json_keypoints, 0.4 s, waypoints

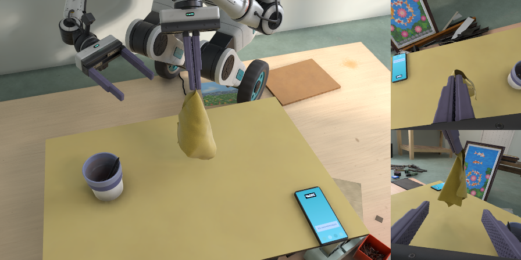R 440 44 194, 16 96 -24, 99 -17 1, 100. L 454 239 288, 51 39 -77, 61 -79 0, 2. Camera 989 555 825, -58 -34 -74, -51 86 0
{"right": {"points": [420.9, -70.5, 222.7, 381.5, 54.3, 193.8, 499.4, 34.4, 194.4]}, "left": {"points": [393.2, 192.2, 380.4, 460.5, 230.9, 288.3, 447.3, 248.0, 288.3]}}

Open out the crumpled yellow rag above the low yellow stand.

{"right": {"points": [420.8, -70.5, 222.8, 381.4, 54.4, 193.8, 499.3, 34.5, 194.4]}, "left": {"points": [393.2, 192.2, 380.5, 460.0, 231.6, 288.4, 447.8, 247.4, 288.4]}}
